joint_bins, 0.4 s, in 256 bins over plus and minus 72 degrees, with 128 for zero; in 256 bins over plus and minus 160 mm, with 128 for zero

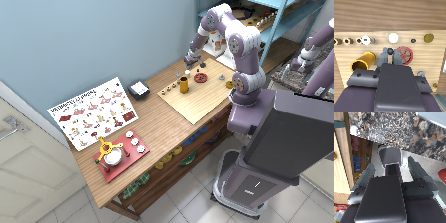R joints -24 22 20 113 0 26 24, 370 -49 180, 0 0 -100, 0 -100 0, 94. L joints 52 26 40 84 2 8 -2, 354 570 143, 24 30 -92, 79 -61 0, 17. Torso joints 768. Base. Camera -573 215 948, 51 33 -79, 41 -90 -12

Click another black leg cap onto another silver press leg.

128 128 128 128 128 128 128 255 148 120 130 137 129 125 126 23 128 128 128 128
